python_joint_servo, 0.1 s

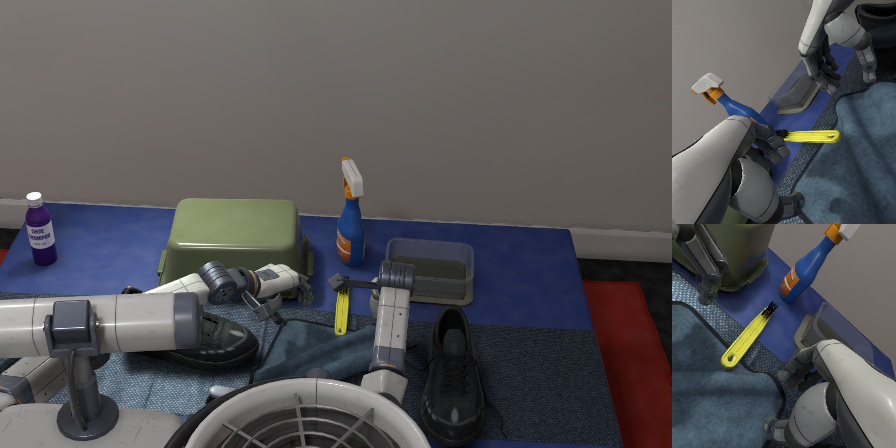R joints 54 46 -20 67 52 -77 -6, 574 -384 57, 0 1 -100, 100 4 0, 44, tips 15 17 124, 21 76 125, 4 76 125, -12 77 122, -27 79 109. L joints 79 -14 -80 38 63 -33 13, 599 -217 59, 25 -24 -94, -67 66 -35, 43, tips 15 -18 124, 21 -76 125, 4 -76 125, -12 -77 122, -27 -79 109. Torso joints 57. Camera -822 -350 1277, 82 3 -58, 6 -100 2
right.servo_j([0.950, 0.799, -0.354, 1.161, 0.903, -1.345, -0.102])
right.gripper.move(0.044)
right.move_thumb(0.015, 0.017, 0.124)
right.move_index(0.021, 0.076, 0.125)
right.move_middle(0.004, 0.076, 0.125)
right.move_ring(-0.012, 0.077, 0.122)
right.move_little(-0.027, 0.079, 0.109)
left.servo_j([1.386, -0.244, -1.392, 0.668, 1.093, -0.575, 0.226])
left.gripper.move(0.043)
left.move_thumb(0.015, -0.018, 0.124)
left.move_index(0.021, -0.076, 0.125)
left.move_middle(0.004, -0.076, 0.125)
left.move_ring(-0.012, -0.077, 0.122)
left.move_little(-0.027, -0.079, 0.109)
torso.move(0.057)

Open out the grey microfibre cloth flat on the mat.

right.servo_j([0.897, 0.789, -0.354, 1.146, 0.887, -1.280, -0.102])
right.gripper.move(0.043)
right.move_ring(-0.012, 0.078, 0.122)
right.move_little(-0.027, 0.079, 0.110)
left.servo_j([1.361, -0.275, -1.440, 0.579, 1.182, -0.487, 0.135])
left.gripper.move(0.044)
left.move_middle(0.004, -0.076, 0.126)
left.move_little(-0.027, -0.079, 0.110)
